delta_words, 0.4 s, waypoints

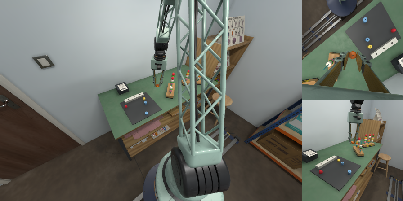R 61 566 759, -1 100 0, -98 -1 22, 33. Camera 785, 0 72 69, 100 0 0

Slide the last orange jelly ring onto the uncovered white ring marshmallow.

R right 140 up 13 away 63 tipright 1 close 6
